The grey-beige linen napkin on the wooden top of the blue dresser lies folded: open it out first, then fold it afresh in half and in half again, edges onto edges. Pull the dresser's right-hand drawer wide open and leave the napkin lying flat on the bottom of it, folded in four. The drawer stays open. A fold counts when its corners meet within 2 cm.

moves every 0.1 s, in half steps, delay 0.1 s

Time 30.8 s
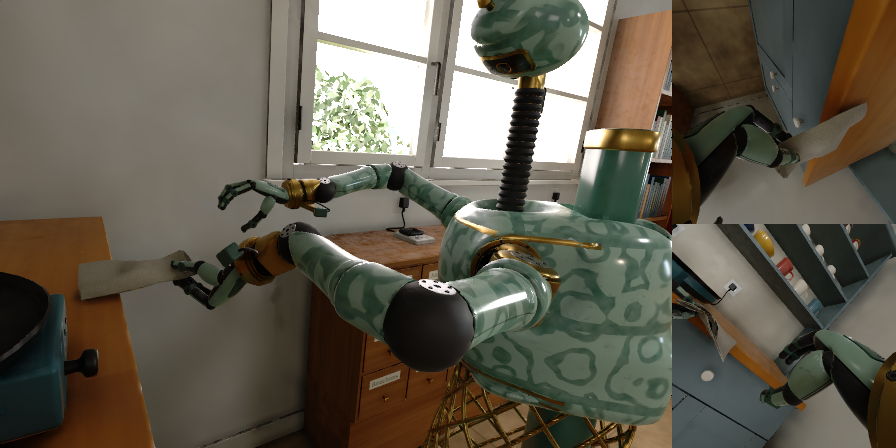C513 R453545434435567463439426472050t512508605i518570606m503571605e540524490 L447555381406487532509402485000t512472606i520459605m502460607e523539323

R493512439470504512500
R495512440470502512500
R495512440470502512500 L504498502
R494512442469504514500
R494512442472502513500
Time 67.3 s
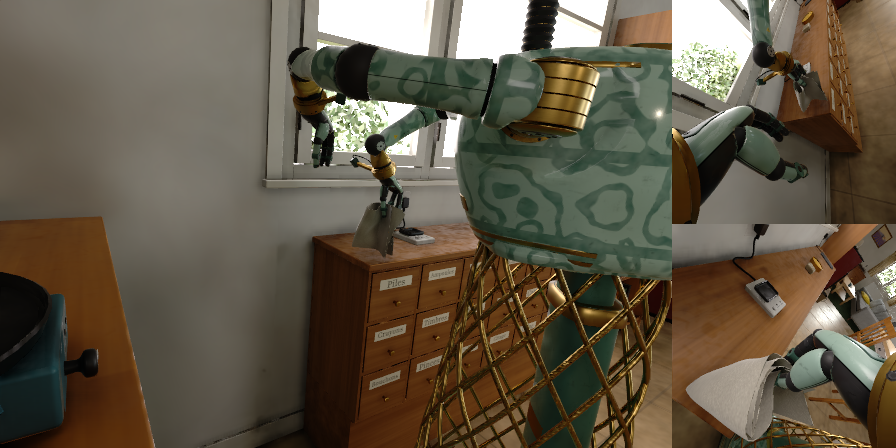C513 R541553514488599491583515554000t511530605i517542605m504543606e573478512 L494516456500600500471500404046t513491605i517431605m503431605e509481386

R521522508491500514500 L503500495
R522520510493500514500
R525518512493500514500
R529518514491500514500e561568487
R530516512492500512500e548550483
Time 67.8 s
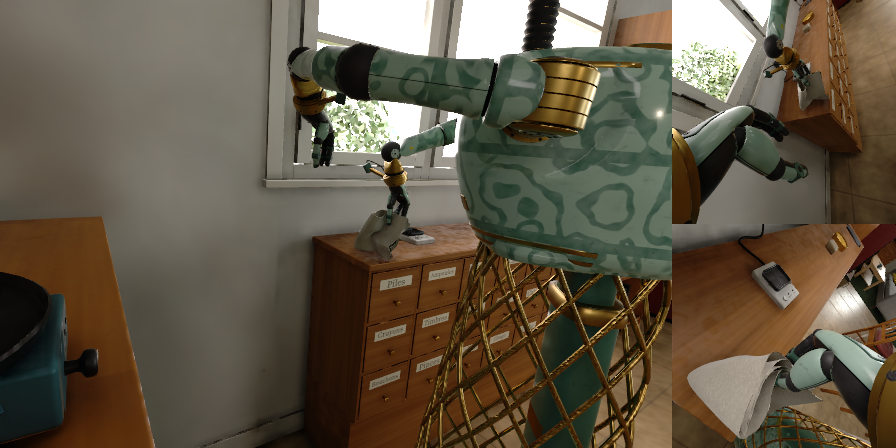C513 R545560518474595483580531552000t511530605i517542605m504543606e590493512 L493516455500600500471500404046t513491605i517431605m503431605e509481386

R519508507
hold
R502500496
hold
hold
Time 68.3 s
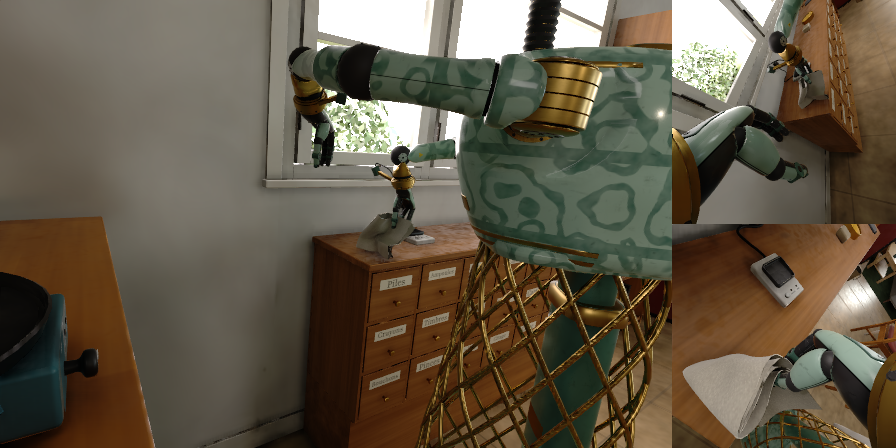C513 R548562520469593480578537551000t511530605i517542605m504543606e597499510 L494516455500600500471500404046t513491605i517431605m503431605e509481386

hold
R506496496
hold
hold
R504498497498500504500
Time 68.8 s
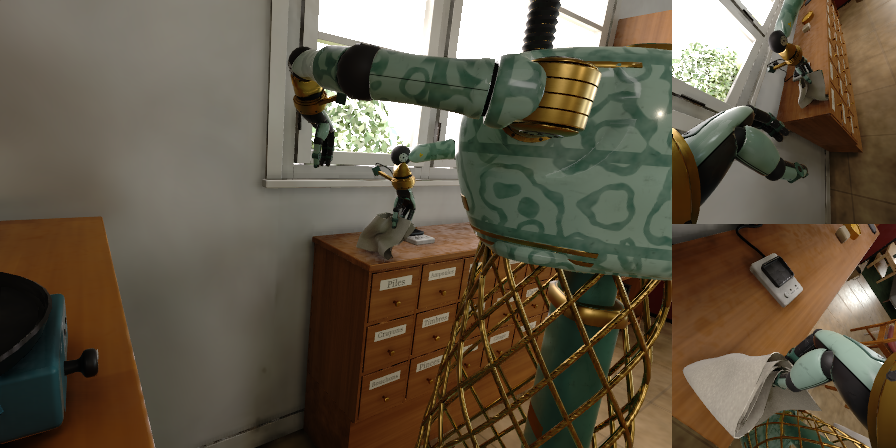C513 R549562519469593480578537551000t511530605i517542605m504543606e598500510 L494516456500600500471500404046t513491605i517431605m503431605e509481386

R508492502491500514500
R516486508485500524500
R522486510483500527500
R523486508483500527500
R518486508483500527500
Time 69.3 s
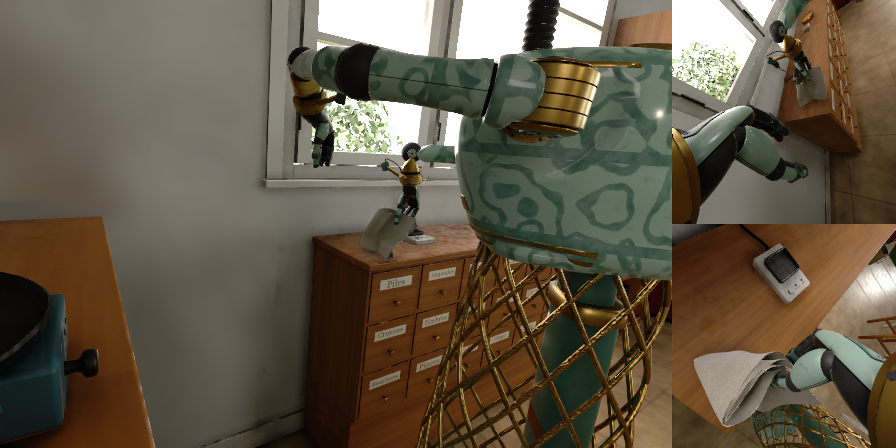C513 R551559521455585471571553546000t511530605i517542605m504543606e607507504 L494516455500600500471500404046t513491605i517431605m503431605e509481386

R515486509482500529500
R516486508480500528500
R516486508484500525500
R512492503491502515500
hold
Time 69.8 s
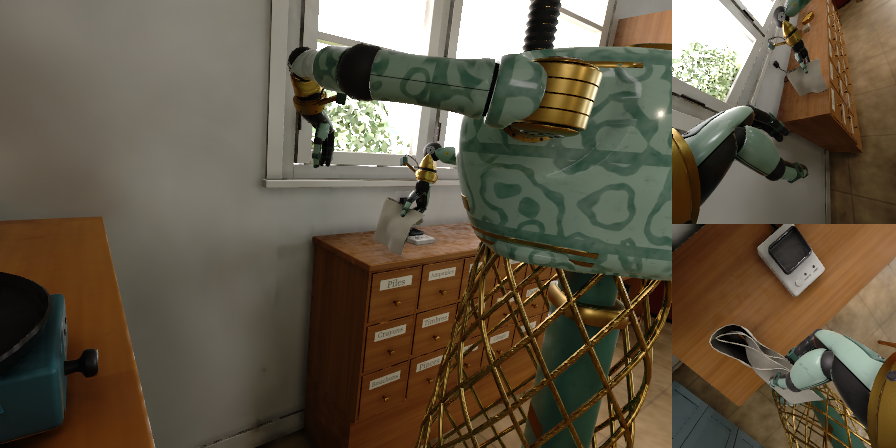C513 R555555524435563458553577535000t511529606i517541605m504543606e614512497 L494516455500600500471500404046t513491605i517431605m503431605e509481386

R502498496500500500500
hold
hold
hold
hold
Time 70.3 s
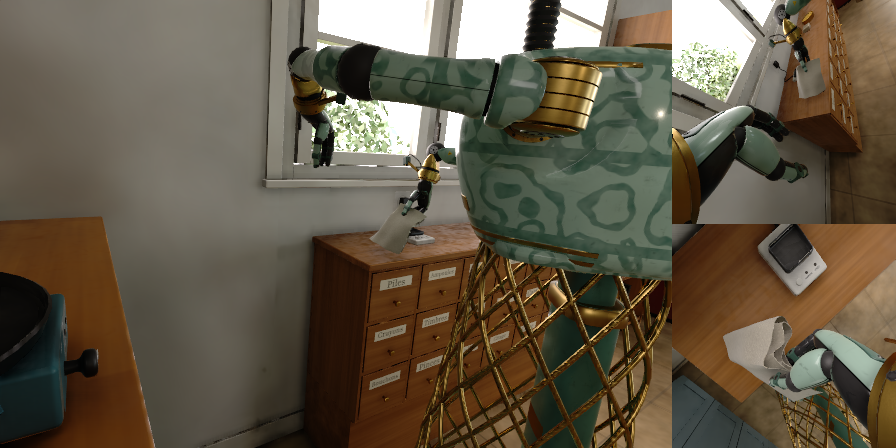C513 R555555524434561457552579533000t511529606i517541605m504543606e614512496 L494516455500600500471500404046t513491605i517431605m503431605e509481386

hold
hold
hold
hold
hold
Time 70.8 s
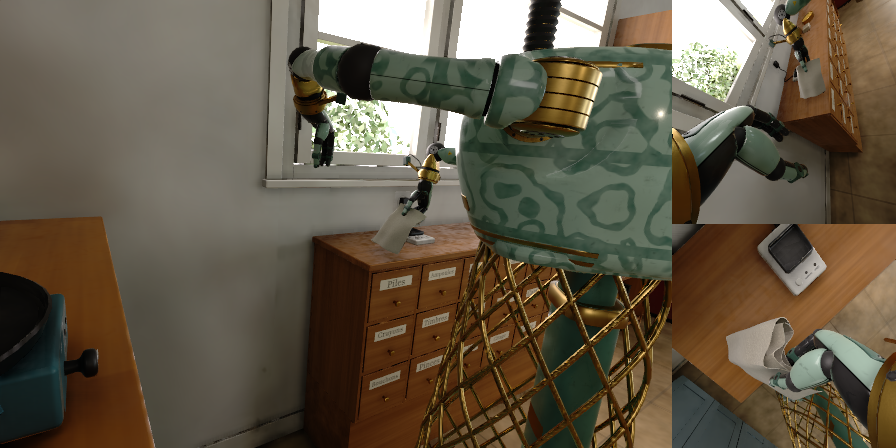C513 R555555524434561457552579533000t511529606i517541605m504543606e614512496 L494516455500600500471500404046t513491605i517431605m503431605e509481386

hold
hold
hold
hold
hold
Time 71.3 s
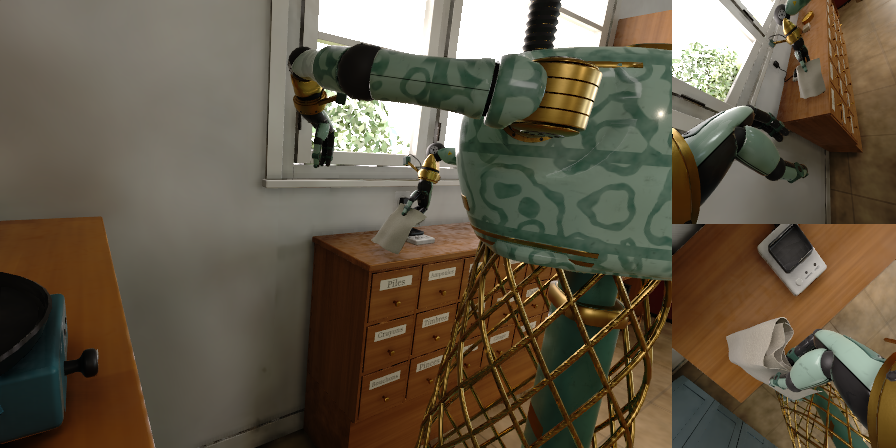C513 R555555524434561457552579533000t511529606i517541605m504543606e614512496 L494516455500600500471500404046t513491605i517431605m503431605e509481386

hold
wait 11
R501510498
R499522497
R499524497
R504524497
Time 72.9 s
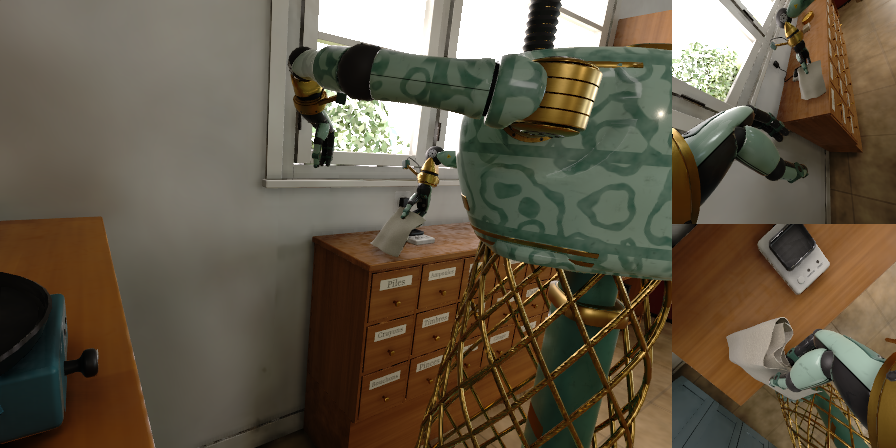C513 R555558524434561457552579533000t511529606i517541605m504543606e614513496 L494516455500600500471500404046t513491605i517431605m503431605e509481386

R515526505
R525524514
R531524514499500502500
R531524514
R525524512
